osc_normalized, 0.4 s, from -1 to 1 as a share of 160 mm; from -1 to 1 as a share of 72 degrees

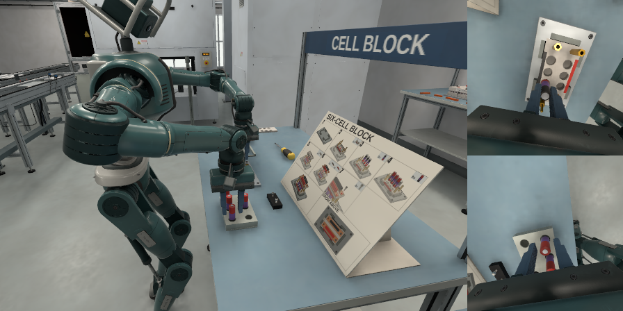R 307 -383 57, 0 0 -100, -100 0 0, 34. L 405 -75 69, 0 0 -100, -100 0 0, 17. Base. Camera 208 -950 484, 16 89 -42, 98 -18 -1

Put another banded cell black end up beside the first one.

[-0.001, 0.001, -0.006, 0.000, 0.000, 0.000, 1.00, 0.000, 0.002, -0.003, 0.003, -0.001, 0.000, 1.00, 0.000, 0.000, 0.000]
